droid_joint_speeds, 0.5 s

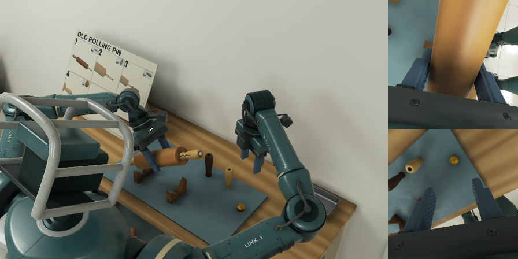R joints 98 37 -77 84 -85 104 -101, 523 -192 1074, 6 6 -100, -52 -85 -8, 50. L joints 94 40 -89 97 -62 68 -47, 463 59 1007, -9 -57 -82, -99 15 0, 54. Torso joints 369. Base. Camera -371 -533 1957, 67 39 -63, 50 -87 -1

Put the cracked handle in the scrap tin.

[0.30, 0.01, -0.04, 0.16, 0.20, -0.01, 0.88, 0.54, 0.00, 0.00, 0.00, 0.00, 0.00, 0.00, 0.00, 0.60, 0.000, 0.000, 0.000, 0.000]
